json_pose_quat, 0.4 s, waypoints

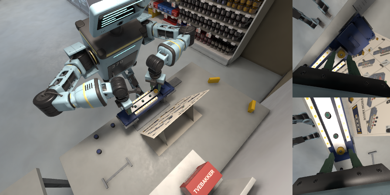R 440 -206 210, 0 0 -100, 99 -10 0, 45. L 440 17 210, 1 1 -100, 86 50 1, 36. Base. Camera 833 -331 887, -46 32 -83, 64 76 -7
{"right": {"position": [0.440, -0.206, 0.210], "rotation": [0.001, -0.742, -0.671, -0.001], "gripper": 0.045}, "left": {"position": [0.440, 0.017, 0.210], "rotation": [0.002, 0.498, 0.867, 0.004], "gripper": 0.036}, "base": [0.000, 0.000, 0.000]}

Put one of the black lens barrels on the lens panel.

{"right": {"position": [0.448, -0.291, 0.210], "rotation": [0.001, -0.510, -0.860, -0.001]}, "left": {"position": [0.449, 0.075, 0.230], "rotation": [0.003, 0.199, 0.980, 0.005]}}
